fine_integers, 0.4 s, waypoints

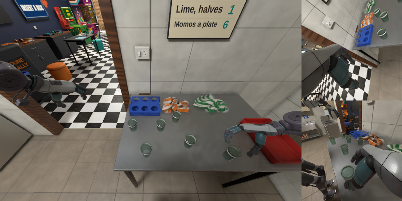R 391 -461 965, -44 42 -79, 69 72 0, 78, tips 21 8 153, 30 106 154, 6 107 154. L 579 431 1115, 22 20 -95, -70 72 0, 80, tips 21 -7 153, 30 -108 155, 6 -108 154. Base. Head 0 43. Camera 168 0 1500, 73 0 -68, 0 -100 0
39112,-46081,96459,-9381,-23308,-3131,7765,2143,814,15305,2981,10583,15412,583,10653,15446,57928,43129,111495,-10712,26472,1580,8022,2136,-746,15316,2981,-10833,15471,591,-10782,15444,0,0,0,4,7500

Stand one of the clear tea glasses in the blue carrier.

37370,-44472,93456,-9466,-23316,-3107,7469,2143,1014,15305,2981,10553,15513,579,10550,15444,57924,43127,111463,-10762,26498,1571,7931,2184,-742,15369,2977,-10847,15393,588,-10891,15439,7,17,-1,2,7498
